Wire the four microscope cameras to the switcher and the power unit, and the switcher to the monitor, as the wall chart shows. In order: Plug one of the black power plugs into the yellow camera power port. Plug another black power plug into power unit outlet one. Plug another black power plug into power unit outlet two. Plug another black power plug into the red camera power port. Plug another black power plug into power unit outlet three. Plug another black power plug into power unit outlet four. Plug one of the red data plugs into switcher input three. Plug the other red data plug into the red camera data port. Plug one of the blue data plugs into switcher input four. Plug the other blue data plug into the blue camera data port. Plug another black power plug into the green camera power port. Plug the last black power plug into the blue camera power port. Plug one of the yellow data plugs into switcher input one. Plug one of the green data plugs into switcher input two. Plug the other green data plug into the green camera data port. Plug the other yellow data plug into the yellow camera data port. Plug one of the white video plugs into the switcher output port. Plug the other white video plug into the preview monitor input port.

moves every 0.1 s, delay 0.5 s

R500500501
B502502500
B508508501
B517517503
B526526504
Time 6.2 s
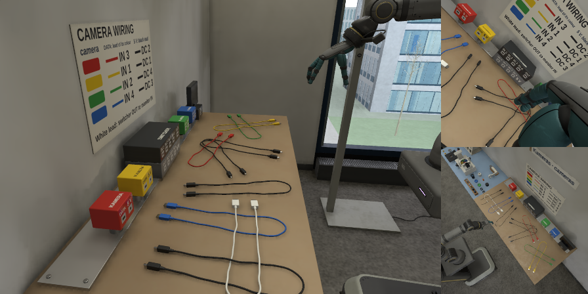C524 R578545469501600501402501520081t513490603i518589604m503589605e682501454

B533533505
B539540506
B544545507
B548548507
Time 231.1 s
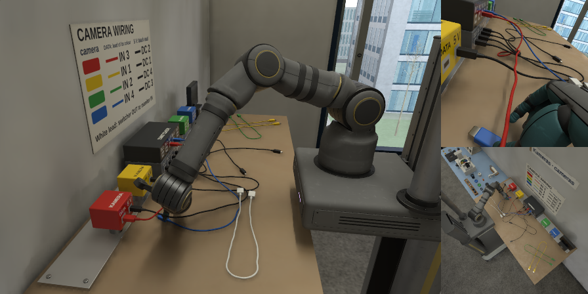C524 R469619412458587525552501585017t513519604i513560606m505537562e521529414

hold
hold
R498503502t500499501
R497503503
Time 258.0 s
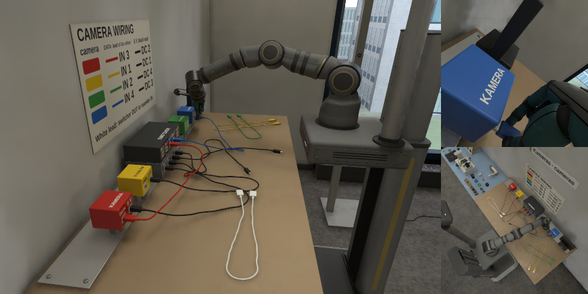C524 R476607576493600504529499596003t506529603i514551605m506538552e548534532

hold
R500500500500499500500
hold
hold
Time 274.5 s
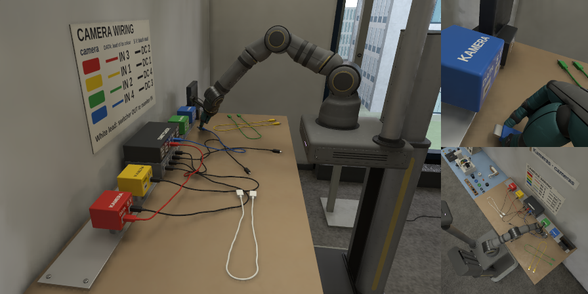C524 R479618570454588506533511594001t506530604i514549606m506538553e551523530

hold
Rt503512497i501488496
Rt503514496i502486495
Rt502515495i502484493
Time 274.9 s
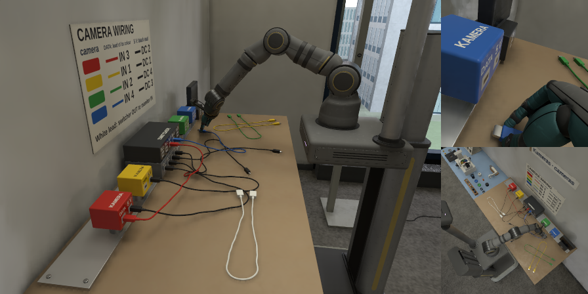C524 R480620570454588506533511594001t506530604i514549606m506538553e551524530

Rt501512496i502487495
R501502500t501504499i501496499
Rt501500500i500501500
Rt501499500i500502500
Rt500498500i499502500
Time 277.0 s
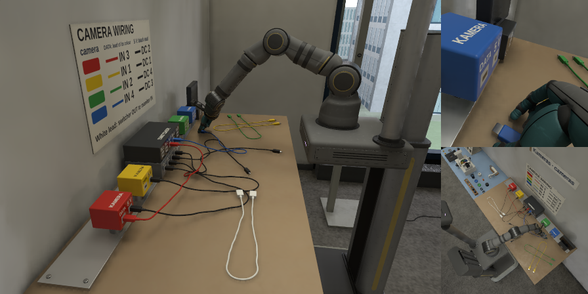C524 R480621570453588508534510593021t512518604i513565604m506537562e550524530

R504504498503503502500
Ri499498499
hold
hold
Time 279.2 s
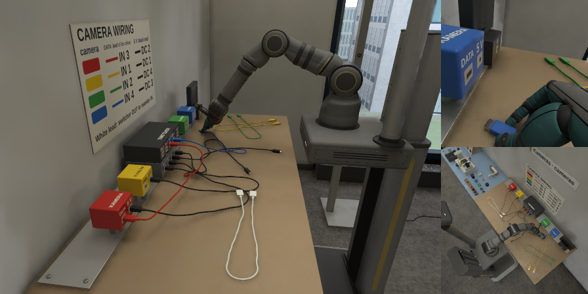C524 R483621569448582522541502591004t513527605i513551606m506537562e548525524

R499483503500492500500t502522491i504478490m500500497
R499478506500490500500t501515495i503484494
R499477509500488500500t501511496i502488495
R498478512499487499500m500500498
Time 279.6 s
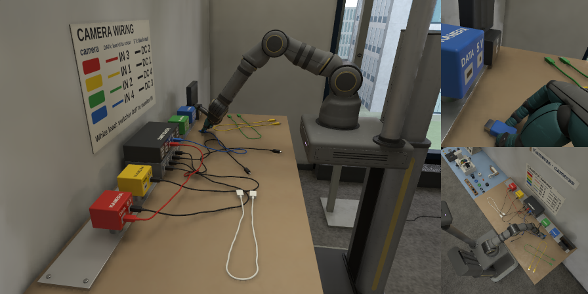C524 R483621569448582522540501592003t513528604i513550606m506537558e548524524

R497479515499485500500t501512496
R496482515500487500500i502488496m500501498
R495486513500489500500
R494490509500492500500
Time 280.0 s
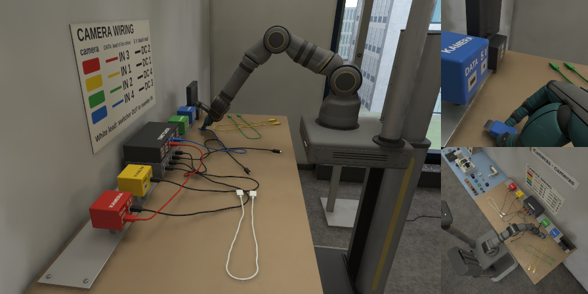C524 R483617569446582518534501594004t513528604i514550606m506537555e550521524

R494494506
R495496504
hold
hold
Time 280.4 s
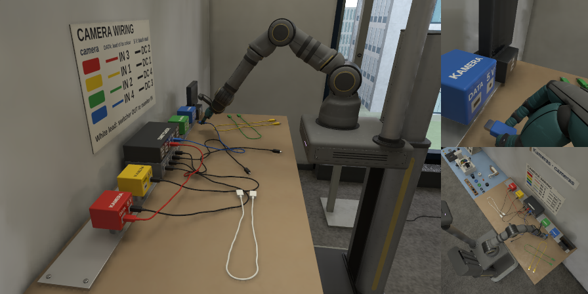C524 R482610573444583509518502598005t513527604i513550605m506538553e555515526

hold
hold
hold
hold
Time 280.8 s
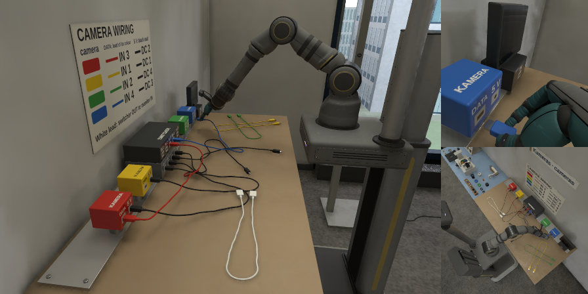C524 R480608575444583506513502599005t513527604i513550606m506538553e555514527

hold
hold
hold
hold
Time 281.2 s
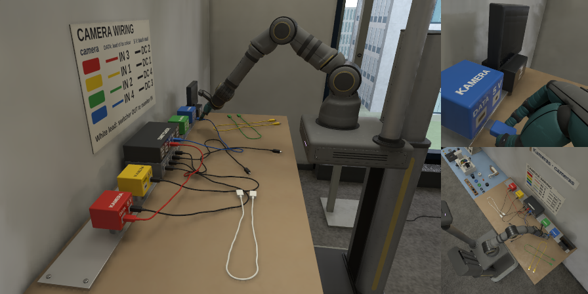C524 R480608575444583506513502599005t513527604i513550606m506538553e555514527

hold
R500498501
R499497501500499499500
R499496502
R498496502500499499500
R498497502500499499500
R498497502
R498498501
R498499501
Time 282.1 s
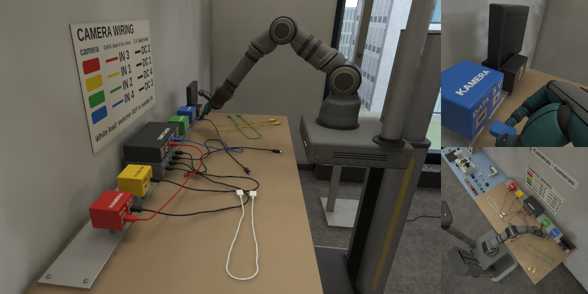C524 R480608575444583506513502599005t513527604i513550606m506538553e555514527

R497500501
R496500501
R496500501
R496499501
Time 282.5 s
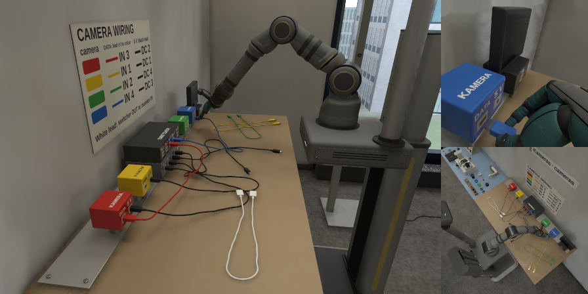C524 R479607576445583505512502599005t513527604i513550606m506538553e556514528

hold
R497500501
hold
R498500500
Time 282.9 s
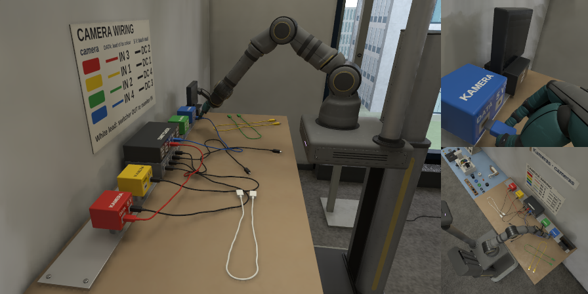C524 R478607576445583505512502599005t513527604i513550606m506538553e555514528

Rt503515495i502486495
Rt504518494i503484494
Rt504520493i503481493
Rt504522491i503479491
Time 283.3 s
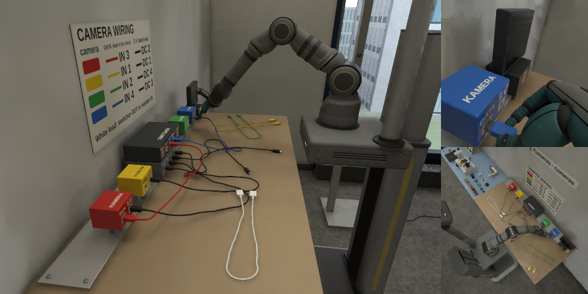C524 R477607576445583505512502599005t512527604i513551606m506538553e555515528

Rt504523490i504476489
Rt505525489i505474488
R498501499500501500500t505525489i503473487
R498501499500502500500
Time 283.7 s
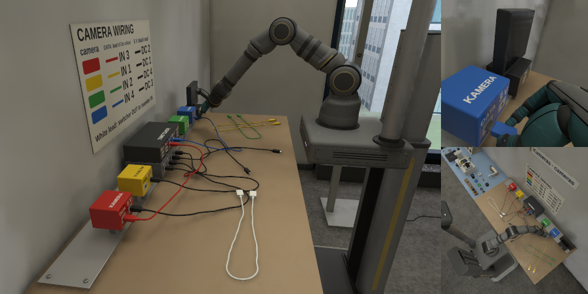C524 R477607576445583505512502599004t512527604i513551606m506538553e555515528

R496502499500503500500t505526488
R495502499500504500500
R493502499500504500500
R492502498500504500500
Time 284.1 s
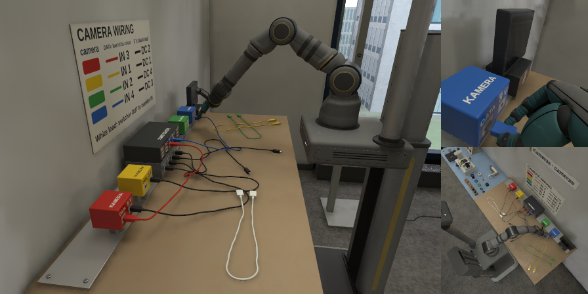C524 R477607576445583505512502599003t512529604i513551606m506538553e555515528

R491502498
R490501499
R490501499
R489500500
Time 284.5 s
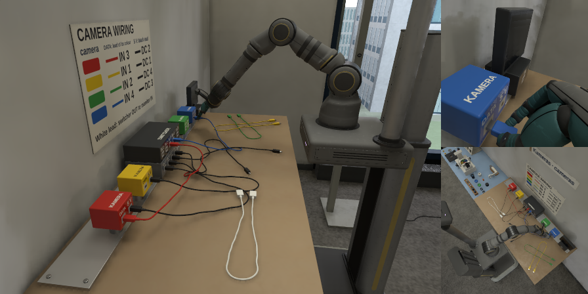C524 R477607576446584507515501599003t512529604i513551606m506538553e554516528

R490501500
hold
R493501499
hold
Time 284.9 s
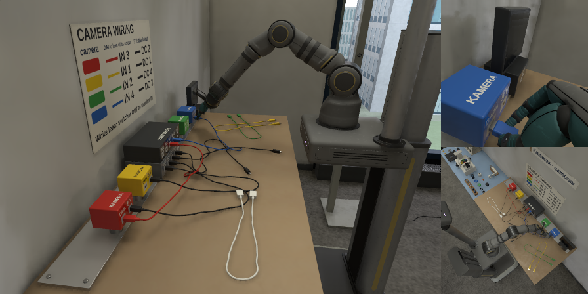C524 R476607576446584509518501598003t511529604i513551606m506538553e553517528

hold
R495501500500498500500t509525489
R497501500500496500500
R499500501500494501500
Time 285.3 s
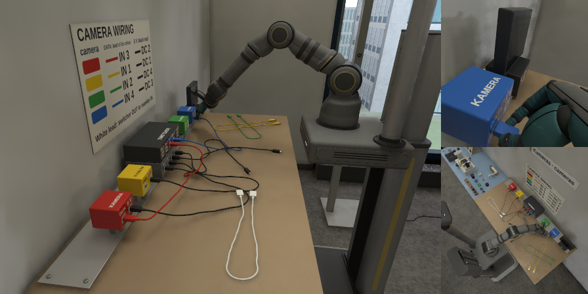C524 R475607576446584509518501598003t510529604i513551606m506538553e553518528

R500500501499493501500
R501500501499493500500
R502500501499493500500
R502500501500494500500
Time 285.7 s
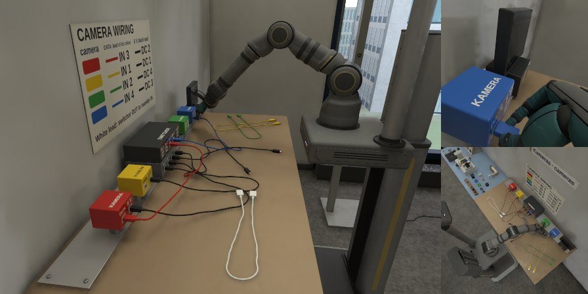C524 R475607576446584509517501598003t511529604i513551606m506538553e553518528

R502499501500495500500
hold
hold
hold
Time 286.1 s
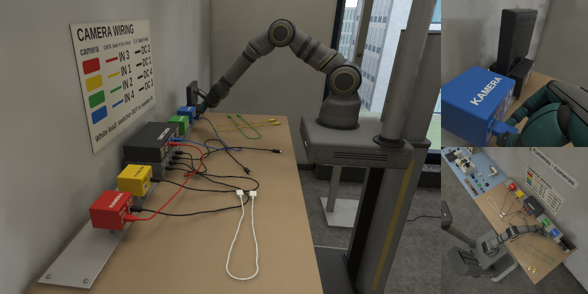C524 R475607576445584505511502599003t513529604i513551606m506538553e554516528

hold
hold
Rt502520492i504480491
Rt500507498i501493498
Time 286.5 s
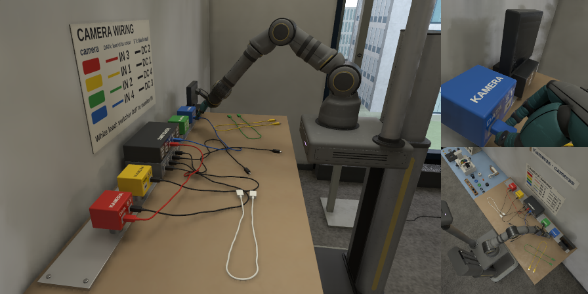C524 R475607576445584502506502600003t515528604i513551606m506538553e555515528

Rt500499500i500501500
Rt500499500i500501500
Rt501499500i500502500
Rt501498500i500502500
Rt500495499i500506499m500500501
Rt498492499i500507499m500500502
Rt498495500i500505500m500499504
Rt498498500i500502500m500500505
Rm500500505
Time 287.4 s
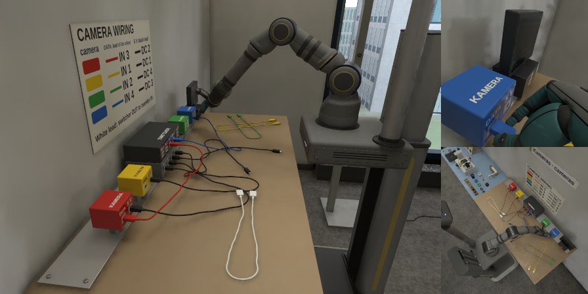C524 R476607576445584502506502600008t515525605i513553606m506538553e555515528

Rm499500505
hold
Rm500499503
Rm500500501
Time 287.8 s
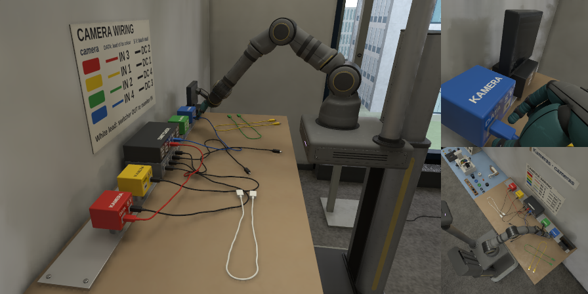C524 R476607576445584502506502600017t514519604i513559605m506538555e555515528

Rm500500501
Rm500500501
R501499500t499499500i500501500
R506494499
